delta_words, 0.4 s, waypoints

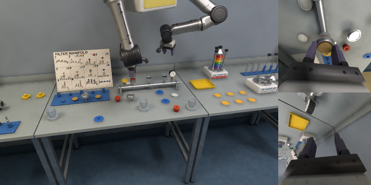R 209 453 1293, 23 91 35, -83 0 55, 53. L -54 580 1213, 0 100 0, -18 0 -98, 44. Base. Camera 732, -1 52 85, 100 1 0

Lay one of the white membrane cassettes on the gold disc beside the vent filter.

L down 1 open 8 B500500500
